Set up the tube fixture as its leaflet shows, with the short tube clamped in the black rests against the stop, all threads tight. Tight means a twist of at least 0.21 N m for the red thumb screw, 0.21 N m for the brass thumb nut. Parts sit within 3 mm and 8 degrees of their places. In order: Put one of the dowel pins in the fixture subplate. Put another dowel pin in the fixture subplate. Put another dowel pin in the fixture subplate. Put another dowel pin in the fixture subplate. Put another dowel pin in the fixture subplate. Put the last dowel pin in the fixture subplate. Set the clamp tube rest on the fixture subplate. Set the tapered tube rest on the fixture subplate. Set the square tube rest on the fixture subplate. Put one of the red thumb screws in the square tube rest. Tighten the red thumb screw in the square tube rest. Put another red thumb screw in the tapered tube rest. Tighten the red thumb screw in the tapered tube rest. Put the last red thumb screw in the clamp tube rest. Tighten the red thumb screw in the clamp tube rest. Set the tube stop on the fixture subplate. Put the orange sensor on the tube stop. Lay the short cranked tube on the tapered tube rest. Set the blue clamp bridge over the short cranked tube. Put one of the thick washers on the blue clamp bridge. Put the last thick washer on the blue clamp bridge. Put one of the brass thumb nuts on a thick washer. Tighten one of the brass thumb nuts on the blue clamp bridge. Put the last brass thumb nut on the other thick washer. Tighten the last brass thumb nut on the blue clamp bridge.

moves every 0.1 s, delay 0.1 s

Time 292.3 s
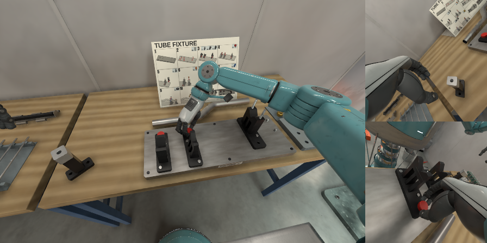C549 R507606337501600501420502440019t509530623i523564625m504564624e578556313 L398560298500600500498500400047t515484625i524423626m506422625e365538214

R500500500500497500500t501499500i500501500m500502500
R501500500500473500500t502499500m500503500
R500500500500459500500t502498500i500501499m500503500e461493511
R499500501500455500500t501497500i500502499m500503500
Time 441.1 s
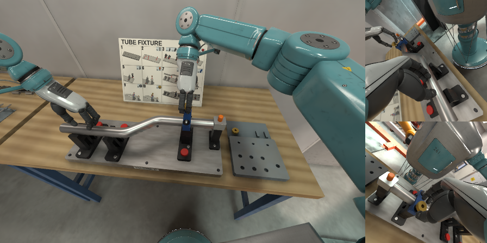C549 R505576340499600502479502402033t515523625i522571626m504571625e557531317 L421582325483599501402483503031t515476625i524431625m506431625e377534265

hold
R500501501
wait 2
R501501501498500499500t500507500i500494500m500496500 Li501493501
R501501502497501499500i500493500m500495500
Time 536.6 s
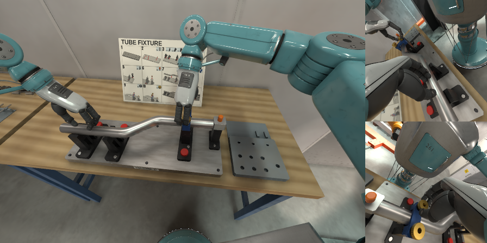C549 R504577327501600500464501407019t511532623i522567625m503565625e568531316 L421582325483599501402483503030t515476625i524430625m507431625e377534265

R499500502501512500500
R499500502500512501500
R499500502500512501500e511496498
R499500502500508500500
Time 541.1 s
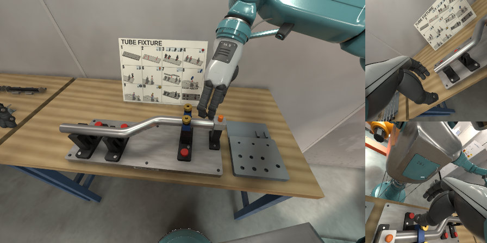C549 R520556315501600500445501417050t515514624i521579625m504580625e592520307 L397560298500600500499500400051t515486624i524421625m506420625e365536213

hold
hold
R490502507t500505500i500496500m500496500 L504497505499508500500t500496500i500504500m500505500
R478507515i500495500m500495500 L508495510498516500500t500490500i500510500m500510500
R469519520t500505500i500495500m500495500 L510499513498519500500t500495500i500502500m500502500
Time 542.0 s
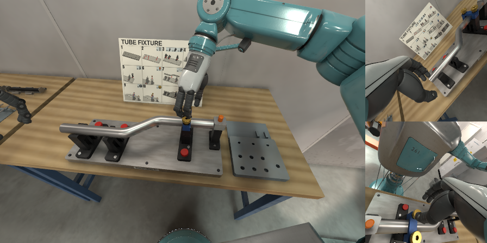C549 R506567324501600499445500417036t516522624i521572625m504574625e577525314 L403560304499600496466496406038t515480625i524427625m506427626e365534223

R497506502t499495501i500503501m500500501 L512506512499519501500t499500500i500501500m500501500
L511506512499519501500t500495499i500504499m500503499
L511508512498519501500t499505501i501498500m500498501
L511508512498519501500
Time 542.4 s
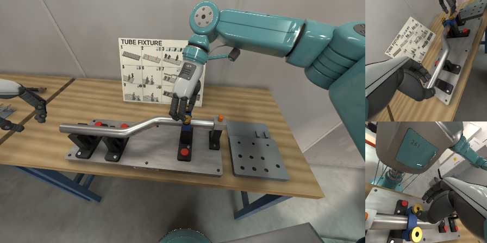C549 R503571326500600500445500417034t515523624i521572625m504573625e574527315 L407562310496600495440493420026t515472624i523432625m506432625e365531232

L511508512499519501500t500504501
L510508512499518502500
L510509512499518502500
L510509512499519502500
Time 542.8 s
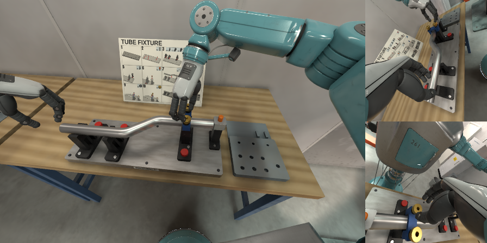C549 R503571326500600500445500417037t515521624i521573626m504573626e575527315 L412566315491599494418490443030t515475624i524431625m506431625e368530245

L510509511499519502500
L511509511499519502500
L511510510499519502500
L510510510500519502500e511499523
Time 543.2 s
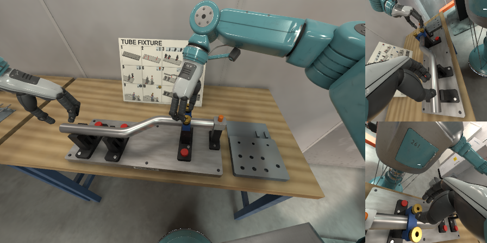C549 R503571326500600500445500417037t515521624i521573626m504573626e575527314 L416570320488599495407487466030t515475624i524431625m506431625e371530253

L509511510500519502500e511500521
L507512509500519502500e511500519
L506514506500517502500
L504509503500511501500
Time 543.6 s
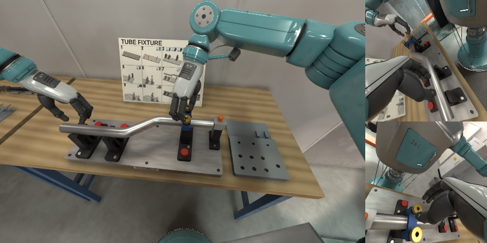C549 R503571326500600500445500417037t515521624i521573626m504573626e575527314 L420575324484599500401484497030t515475624i524431625m506431625e377531264

L501503501500504501500
hold
hold
R500506501500499500500 L500507500
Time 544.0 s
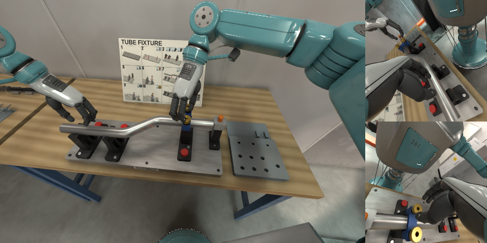C549 R503571326500600500445500417037t515521624i521573626m504573626e575527314 L421577325483598501402483503030t515475624i524431625m506431625e378531265

R501512502 L500513500
R501515501 L500514500
R500514500 L500511500
R500509500 L500506500
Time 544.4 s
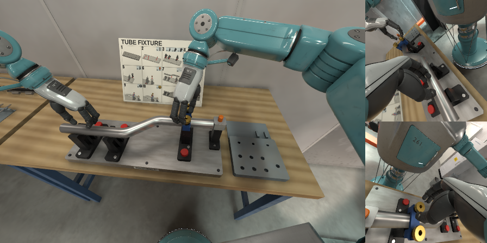C549 R503575326500600500445500416037t515521624i521573626m504573626e575529315 L421581325483598501402483503030t515475624i524431625m506431625e378533265

hold
L499504500i500499501
hold
Rt500503500i500496500m500497500 Li500498501
R500500502t500505500i500494500m500495500 Li500497501
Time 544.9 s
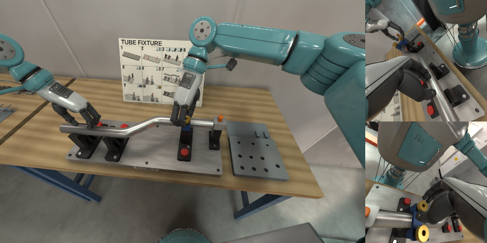C549 R503578326500600500446500416037t515521624i521573626m504573626e575531315 L421582325483599501401483503029t515476624i524432625m506431625e377534265

R500500504500501501500t500505500i500494500m500494500
R500500503500502501500t500505500i500494500m500494500
R500500502500503500500t500504500i500499500m500494500 Li500496502
R500501501500506499500t500504500m500494500
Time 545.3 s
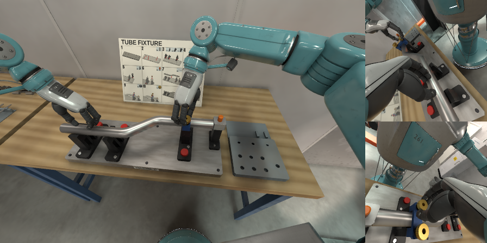C549 R504577327499600500444500417027t515526624i521569626m504567626e575531315 L421582325483599501401483503029t515476624i524432625m506431625e377534265

R500501501500510500500t500504500i500499499m500500499
R500501501500511500500t500504500 Li500495501
R501500501500511500500t501510497i500490498m500494498 Li501495501
R500500501500511500500t503519493i499483495m500489497e510495497 Li501494501
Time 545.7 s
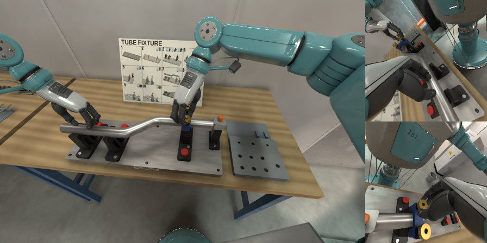C549 R503578327500600500435500424023t515530625i521569626m504566625e578531314 L421582325483599501401483503029t515476624i523433626m506431625e377534265

R500500501500511500500t503520493i499483495
R501500501500511500500t504522491i499482494m500490496
R501500501500511500500t506525490i498481493 Li501494500
R500500501500511500500t507528489i498479493m501489496 Li501493500
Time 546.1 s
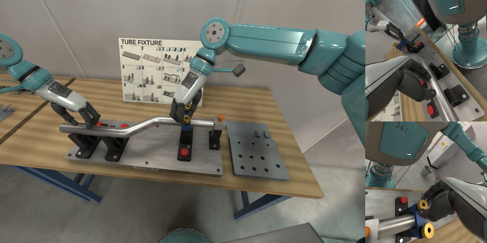C549 R504577327500600500422500437018t512531623i522566625m504563625e583529312 L421581325483599501401483503030t515476624i524432626m506431625e377534265

R500499502500511500500t509528489
R501499502500511500500
R501500502500511500500m500489495
R501500502500512500500
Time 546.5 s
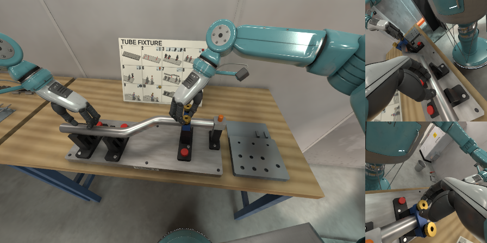C549 R504577327500600500414500450018t511531624i523565625m504564626e587528311 L421582325483599501401483503030t515476624i524431625m506431625e377534265

R501500502500512500500e509492495 Li501494502
R500500503501512500500t511528488m501488495
R500500503501512500500 Li501493502
R500500503500512500500
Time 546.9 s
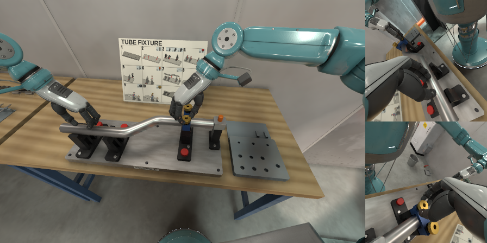C549 R504577326500600500407500462018t511531623i523565625m503564626e590526310 L421582325483599501401483503030t515476624i524431625m506431625e377534265

R500500503500511500500
R500500502500507500500t512528489m501487495
hold
R500500503t513528488
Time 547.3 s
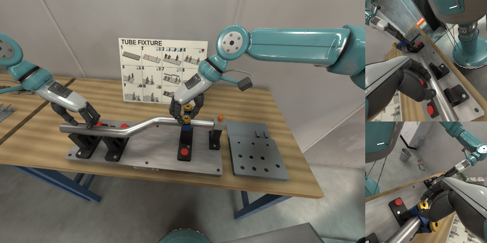C549 R504577326500600499403500475018t511532623i523565625m503564626e592525308 L421582325483599501401483503030t515476624i524431625m506431625e377534265

hold
Rt511522492i497485495m501490496 Li501492501
R500500503501502500500t503508498i499495499m500497499
Rt499500500i500501500m500501500
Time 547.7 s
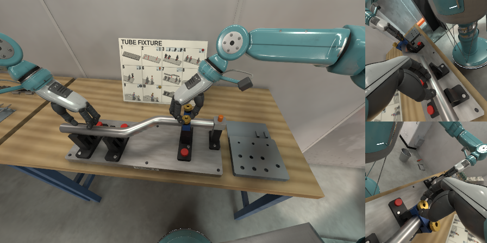C549 R504577326500600499403500475018t512531623i523565625m504564626e592525308 L421582325483599501401483503030t515476624i524431625m506431625e377534265

Rt499499500i500501500m500501500 L500504500
R501498502i500499500 L500502500t500503500i501489501m500497500
R502488500500500500500i500499500 L499494500500497501500t500509500i501482501m500492500
R504477498t500496500i500502499m500504500 L498485499500493500500t500510500i501480500m500491500
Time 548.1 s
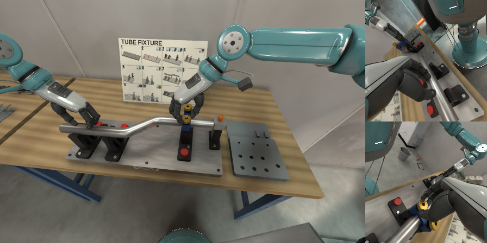C549 R504577327500600500403500476022t511530624i524568626m503566626e592525308 L421581325483599501401483503031t515476624i524430625m506430625e377534264

R512469492t502490500i499508498m500510499 L496482496500488499500i500491499m500493500
R520465484t503485500i498513499m500513499e518484485 L494485492500484498500i499504499
R525466480i498509500 L492487491500482498500i499508500
R527470479t502493500m501505500 L491488491500481498500
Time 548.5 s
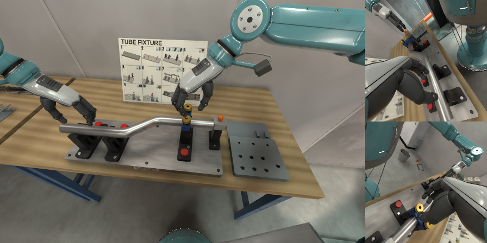C549 R509565323500600500403500476039t512521624i523575625m503575625e597520304 L419575323484599498402484487053t515485624i524414625m506421625e375532260

R525481482i499501500 L491490491501481498500i500503500
R519490486i499500500 L490490490501482498500
R510497492 L490490489501482498500
R504499497 L490490489501482498500
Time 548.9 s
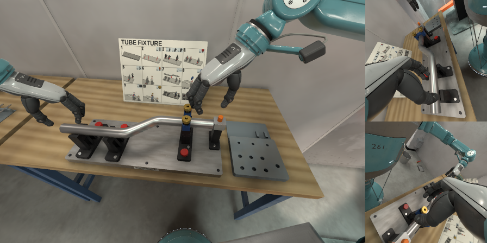C549 R519556315499600501403500476050t514514624i521579625m504580625e607519297 L416571319488599495409487460051t515486624i524420625m506420625e370531250

L490491489501482498500
L489491489501481498500
L489492489501481498500
L490492489501482498500
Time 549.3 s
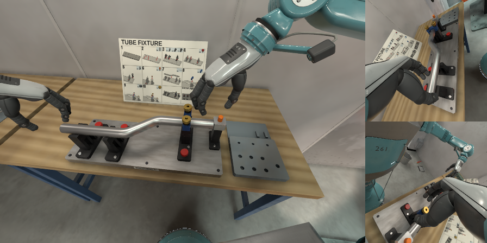C549 R520556315500600500403500476050t514514624i521579625m504580625e608519296 L411566314493600494426491433051t515486624i524421625m506420625e366532237

L490492489501482499500
L489492488502482499500
L489493488502482499500
L490493488502482499500
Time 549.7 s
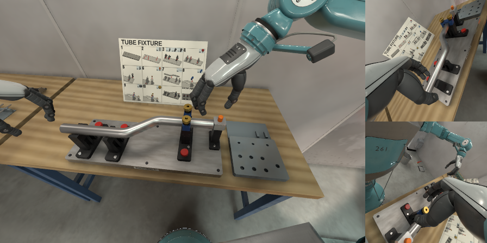C549 R520556315500600500403500476050t514514624i521579625m504580625e607519296 L407563309496600495444494418051t515486624i524421625m506420625e365533230

L490493488501482499500
L489494487501482499500
L489495487502481499500
L489495487502481500500
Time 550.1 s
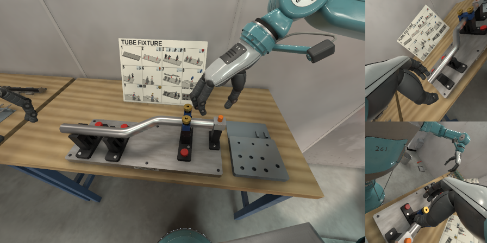C549 R520556315500600500403500476050t514514624i521579625m504580625e607519296 L402560304499600497468497405051t515486624i524421625m506420625e364534221

L490499488502482500500
L491503490502483500500
L494503494501490500500
L498501498500497500500
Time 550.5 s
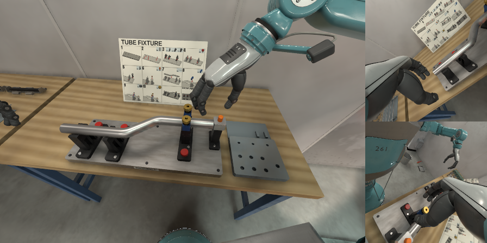C549 R520556315500600500403500476050t514514624i521579625m504580625e607519296 L398560299500600500495500400051t515486624i524421625m506420625e365536214

hold
hold
hold
hold
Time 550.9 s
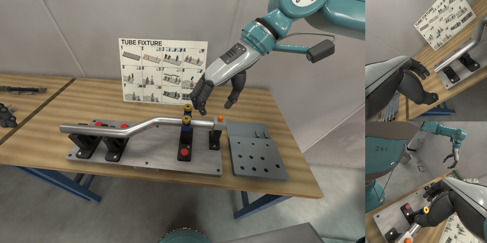C549 R520556315500600500403500476050t514514624i521579625m504580625e607519296 L397560299500600500498500400051t515486624i524421625m506420625e365536213

hold
hold
hold
hold
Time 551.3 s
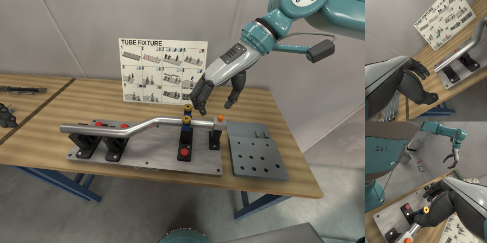C549 R520556315500600500403500476050t514514624i521579625m504580625e607519296 L397560299500600500498500400051t515486624i524421625m506420625e365536213

hold
hold
hold
hold
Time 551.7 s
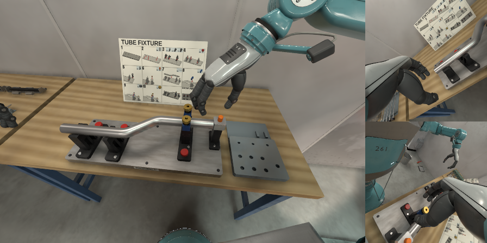C549 R520556315500600500403500476050t514514624i521579625m504580625e607519296 L397560299500600500498500400051t515486624i524421625m506420625e365536213

done
